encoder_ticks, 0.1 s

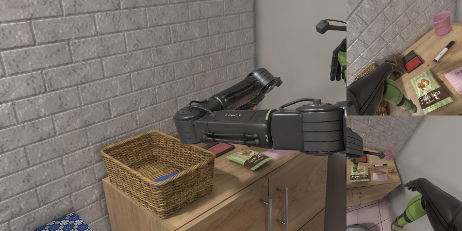R joints 143 7 -97 106 -76 81 -84, 355 66 325, 0 0 -100, 100 0 0, 96, tips 15 -12 123, 21 106 124, 4 106 125, -13 107 122, -28 104 102. L joints 75 63 -68 115 50 -103 88, 480 346 136, -1 0 -100, -71 -71 0, 95, tips 15 8 124, 21 -102 125, 4 -102 125, -12 -103 122, -28 -101 104. Torso joints 354. Camera -633 424 591, 94 13 -32, 11 -99 -10
3672,2133,939,3255,1179,2967,1097,96,15,-12,123,21,106,124,4,106,125,-13,107,122,-28,104,102,2904,2760,1277,3359,2617,880,3050,95,15,8,124,21,-102,125,4,-102,125,-12,-103,122,-28,-101,104,354

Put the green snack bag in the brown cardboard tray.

3672,2131,940,3254,1180,2967,1098,96,15,-12,123,21,106,124,4,106,125,-13,107,122,-28,104,102,2863,2700,1250,3325,2562,902,3090,96,15,12,123,21,-105,124,4,-107,125,-13,-107,122,-29,-104,102,354
